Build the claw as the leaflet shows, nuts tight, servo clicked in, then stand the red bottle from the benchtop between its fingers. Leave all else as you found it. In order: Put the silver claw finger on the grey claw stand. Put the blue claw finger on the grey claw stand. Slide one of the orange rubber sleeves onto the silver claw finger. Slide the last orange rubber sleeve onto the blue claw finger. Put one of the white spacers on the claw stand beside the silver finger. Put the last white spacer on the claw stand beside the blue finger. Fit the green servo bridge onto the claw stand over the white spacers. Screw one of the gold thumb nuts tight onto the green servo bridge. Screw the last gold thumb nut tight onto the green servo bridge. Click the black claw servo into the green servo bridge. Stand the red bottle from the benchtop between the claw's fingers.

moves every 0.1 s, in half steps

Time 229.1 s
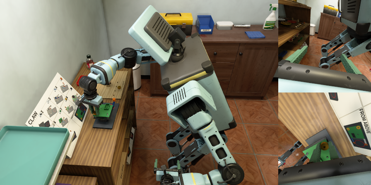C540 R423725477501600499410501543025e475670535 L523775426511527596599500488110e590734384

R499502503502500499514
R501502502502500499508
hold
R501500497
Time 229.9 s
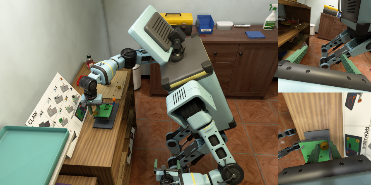C540 R423725477500600499400500503033e474671535 L523775426511527596599500488110e590734384

R500500500499396498500
R500500500500396500500
R500500500500396500500e500500500
R500500500499396498500
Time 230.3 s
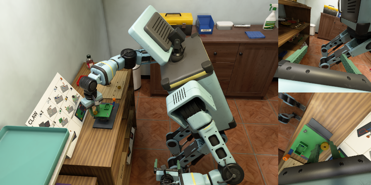C540 R423725477500600500427500431033e474671535 L523775426511527596599500488110e590734384

R500500500499396498500
R500500500499396498500
R500500500499396498500e502498499
R500500500497396499500
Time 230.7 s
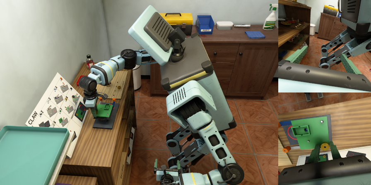C540 R423725477501600500507499400033e474672535 L523775426512527596599500488110e590734384

R500500500498394501500
R500500500500396500500
R500500500500396500500e499498496
R500500500499396498500
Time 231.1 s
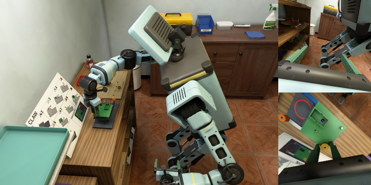C540 R423725477500600499576499434033e474672535 L523775426511527596599500488110e590734384

R500500500499396498500
R500500500499396498500
R500500500500396500500
R500500500498396501500e499496503
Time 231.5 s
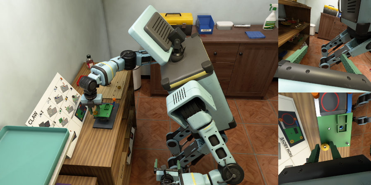C540 R423725477501600500600499497033e474673535 L523775426512527596599500488110e590734384

R500500500499396498500
R498500501499396498500
R500502500499396498500
R500500500498396501500
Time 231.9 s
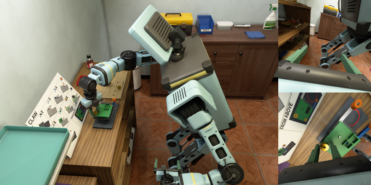C540 R423725477501600500573499569033e474674535 L523776426512527596599499488110e590734384

R500500500498418501500e497498505
R500500500500460500500
hold
hold
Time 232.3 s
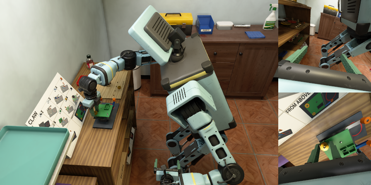C540 R423725477500600500543500590033e474673535 L523775426511527596599500488110e590734384

hold
R499500498
R499496498500500500479
hold
hold
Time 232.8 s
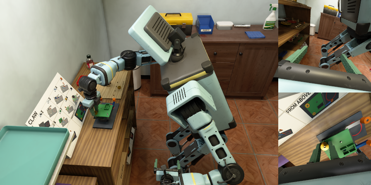C540 R423725477501600500543500590026e474673535 L523775426512527596599500488110e590734384

hold
R500500500500508500500
R500500500500542500500
R500500500501580502500
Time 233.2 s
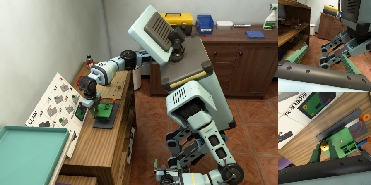C540 R423725477501600500554500584025e474673535 L523775426512527596599500488110e590734384

R500500500501598502500e498496501
R499500498501602502500
R497500499501602502500
R497500499501600502500e501494497
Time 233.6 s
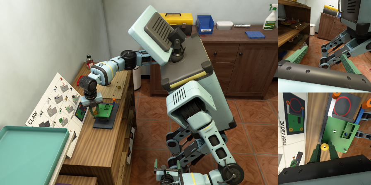C540 R423725477501600499597499524025e474673535 L523775426511527596599500488110e590734384

R497498499501600502500
R497498499501602502500
R497498499501602502500
R497498499501602502500e499492498
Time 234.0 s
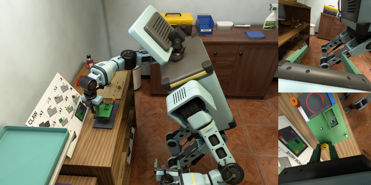C540 R424725477501600499587499451025e474673535 L523775426512527596599500488110e590734384

R497498499501602502500
R497498499503602501500
R497498499503602501500
R496498499501602504500
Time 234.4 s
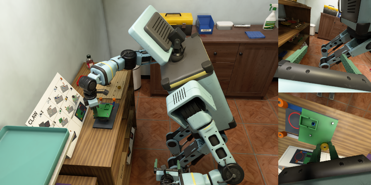C540 R424725477502600499528499404025e474672535 L523775426511527596599500488110e590734384

R496498499501602504500e500492500
R496498499503602501500
R500498500503602501500
R502500499503594501500e502492499
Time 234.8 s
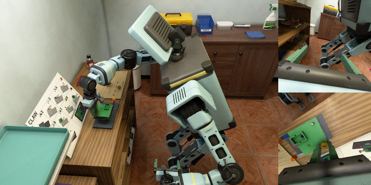C540 R423725477501600499463500407024e475672534 L523775426512527596599499488110e590734384

R503500497500560500500
hold
hold
R501500497500502500500
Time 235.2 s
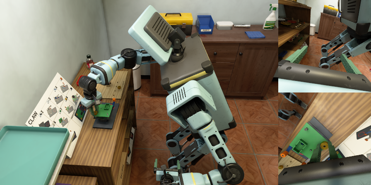C540 R423725477501600499433500425023e475670535 L523775426512527596599500488110e590734384

hold
R501500497500508500500
R501500497500540500500
R501500497500570500500
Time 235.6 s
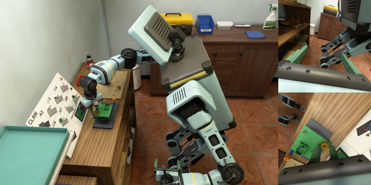C540 R423725477501600499420500439025e475671535 L523775426511527596599500488110e590734384

R499500498500554500500
hold
hold
hold
R499500498500502500514
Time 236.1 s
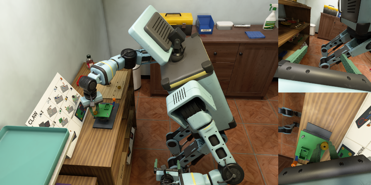C540 R423725477501600499412500453025e475671535 L523775426512527596599500488110e590734384

R499500498500502500511
hold
hold
hold
hold
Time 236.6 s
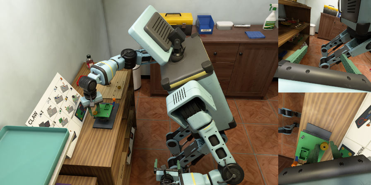C540 R423725477501600499411500454036e475671534 L523775426511527596599500488110e590734384

R501488502
R501476504500496500500
R502470512500480500500
R507474523500462500500
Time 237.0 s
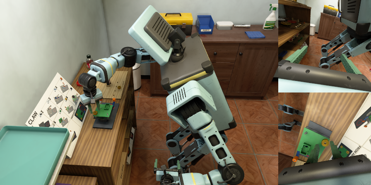C540 R424721478501600499414500448036e474669536 L523775426511527596599500488110e590734384

R513486540500440500500e490480560
R517498551499424498500
R519504557499416498500
R518506555499414498500
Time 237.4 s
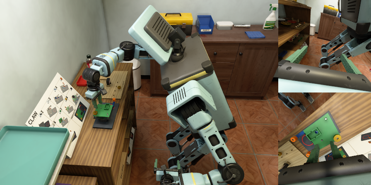C540 R427719490500600499460500408036e472666551 L523775426511527596599499488110e590734384

R518504555501414497500
R518504555501416497500e501498563
R518506555499416498500e504496564
R519506557499414498504
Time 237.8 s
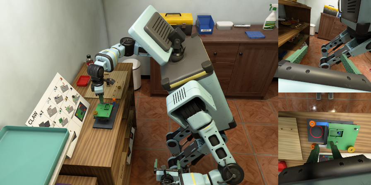C540 R431721502500600500523500403036e472667565 L523775426511527596599500488110e590734384

R518504555501414497500
R518504555501414497500
R518506555499414498500
R520506555499414498500e515504558
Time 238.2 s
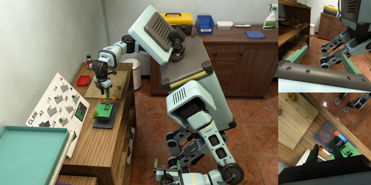C540 R435722514500600500577500437040e474669578 L523775426511527596599500488110e590734384

R518504555499416498500e515502552
R518504555501416497500e517506551
R518504555501414497504e519508551
R518504555499414498500e521508550
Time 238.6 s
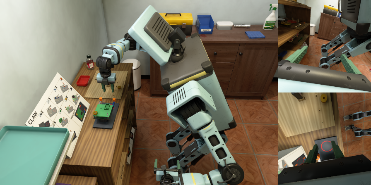C540 R439722526500600501600500496044e478670590 L523775426511527596599500488110e590734384

R518504555499414498500e526504555
R518506555499414498500e527504552
R518504555499414498500
R518506555499414498505
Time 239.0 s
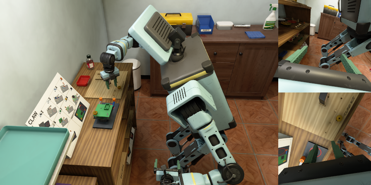C540 R443724538499600500582500557049e484671602 L523775426511527596599500488110e590734384

R518506555501414497500
R518504555499414498503
R520504555499414498500e536500545
R520506555499414498503
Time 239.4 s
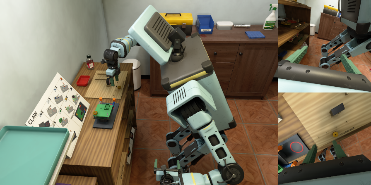C540 R447725550499600500531500595055e491673612 L523775426511527596599500488110e590734384

R518504555499416498500
R517508553499418498500
R513522540499436498500
R509536527499458498500
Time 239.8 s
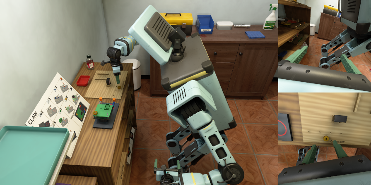C540 R450728560500600500479500598055e499676620 L523775426511527596599500488110e590734384

R504536513500478500500
R504528505502492499504
R500516500
R499506498500500500497
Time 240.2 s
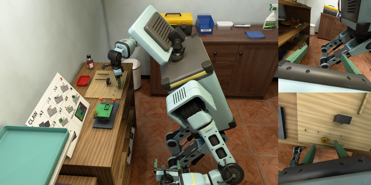C540 R451733561500600501472499596059e500678621 L523775426511527596599500488110e590734384

R500500500
hold
hold
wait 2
R500508500500500500496
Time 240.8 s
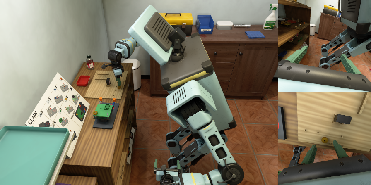C540 R451733561500600501472499596056e500678621 L523775426512527596599500488110e590734384

R500520500498500501486
R500534500e503508503
R500542500498500501500e503510503
R500538500
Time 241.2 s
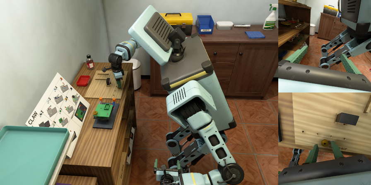C540 R451741561499600499472501596042e500680621 L523775426512527596599500488110e590734384

R500528500498500501500
R500520500
R502516499500500500503
R502510499
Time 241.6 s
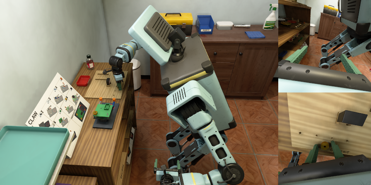C540 R451745561499600499472501596043e500683621 L523775426511527596599500488110e590734384

hold
R500500500501500502495
R500500500501500502469
hold
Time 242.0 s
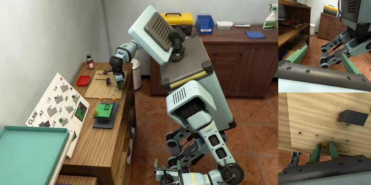C540 R451745561498600499472500596024e500683621 L523775426512527596599500488110e590734384

hold
hold
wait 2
R498486501
R498472501
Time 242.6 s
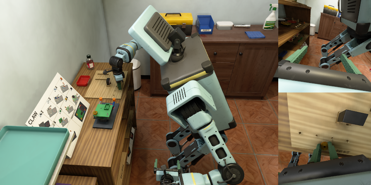C540 R451744561499600499472501596023e500683621 L523775426512527596599500488110e590734384

R499450492
R500436479
R497438451
R496450422e450474451
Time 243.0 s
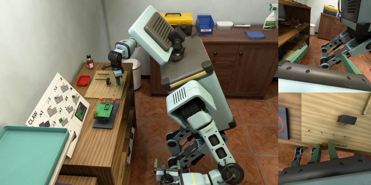C540 R450732556498600499472501596023e497678619 L523775426512527596599500488110e590734384

R492462404e442474437
R492472397e441480429
R493476395e443488422
R493476395e448488418
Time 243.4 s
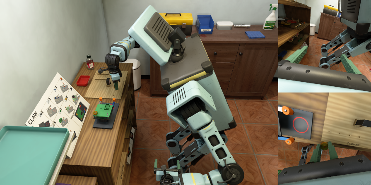C540 R449726537499600499472500596023e485674603 L523776426512527596599499488110e590734384

R495476394e456482417
R493476395
R493476395
R493478395
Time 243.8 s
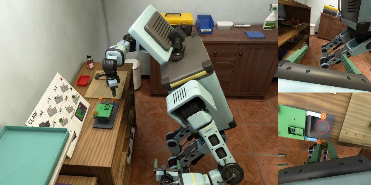C540 R448721514499600499472501596023e476671584 L523775426512527596599499488110e590734384

R493474395e477484402
R493476395e484482400
R494478397e491482396
R493480399
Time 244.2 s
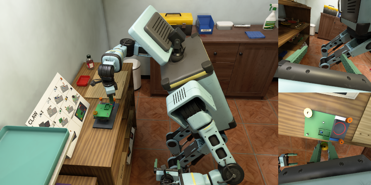C540 R447715488500600499472501596023e472667561 L523775426512527596599500488110e590734384

R496506422
R498524448
R498532475
R499528492
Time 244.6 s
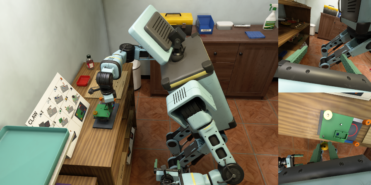C540 R446718475500600499472501596023e472669549 L523775426512527596599500488110e590734384

R500516500
R501506502
hold
hold
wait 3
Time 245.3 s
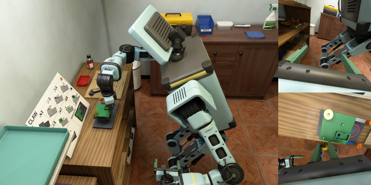C540 R446720476499600499472501596023e472670549 L523775426511527596599500488110e590734384

R496500499
R491500497
R484502495
R480504496
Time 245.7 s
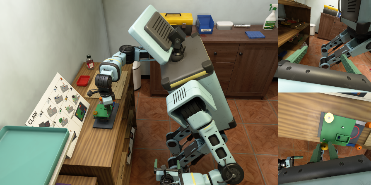C540 R443721475500600499472501596023e472671548 L523775426511527596599500488110e590734384

R482504497
R489502497
R495500497
R497500499
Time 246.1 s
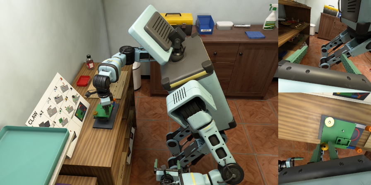C540 R441721474500600499472501596023e472671546 L523775426512527596599500488110e590734384

R500504500
R500506500
R500508500
R500510500
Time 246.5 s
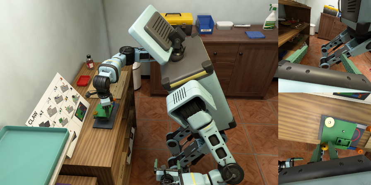C540 R441722474499600499472501596023e472672546 L523775426512527596599500488110e590734384

R500512500
R500510500
hold
hold
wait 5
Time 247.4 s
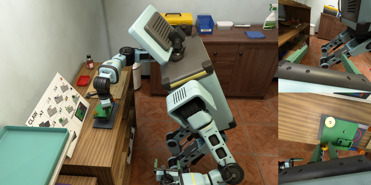C540 R441724474500600499472501596023e472673546 L523775426511527596599500488110e590734384

R500500500500544500500e500492500
R499502498500588500500
R499502498500604500500
R499502498500604500500e502492499
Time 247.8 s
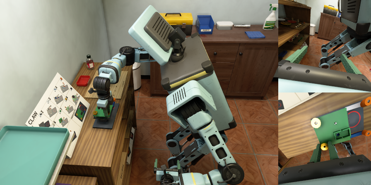C540 R441724474500600499533501594023e472672546 L523775426511527596599500488110e590734384

R499502498500604500500
R499502496500606500500
R499502496498606501500e499496498
R499502496498604501500
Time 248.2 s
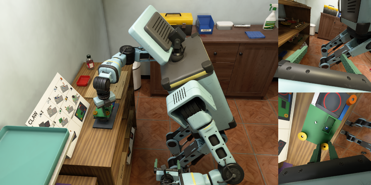C540 R441724474500600499586501552023e472671545 L523775426512527596599500488110e590734384

R497502497500604500500
R496502495500604500500e503492497
R496502495498604501500
R494502496498606501500
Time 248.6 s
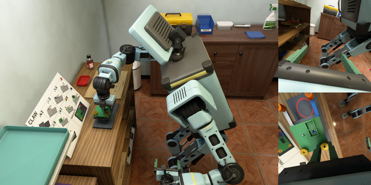C540 R441724474500600499594499467023e473669545 L524775426511527596599500488110e590734384

R494502496500606500500
R494502496498604501500e499494498
R493502498499604503500
R493502498501606502500e501492497
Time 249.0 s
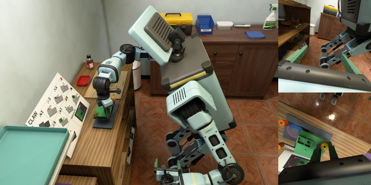C540 R441724474500600499552499414023e472669545 L524775426512527596599500488110e590735384

R493502498501606502500
R493502498501604502500e503492501
R494502500501604502500
R492502501501606502500e501490497
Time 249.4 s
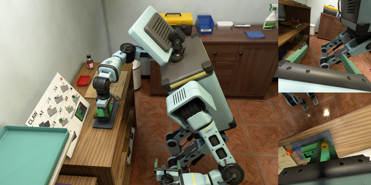C540 R441724474501600498466499406023e473667545 L524775426511527596599500488110e590735384

R492502501501606502500e504484499
R494502502501606502500e501488497
R494502502501606502500
R494502502501604502500e502488499
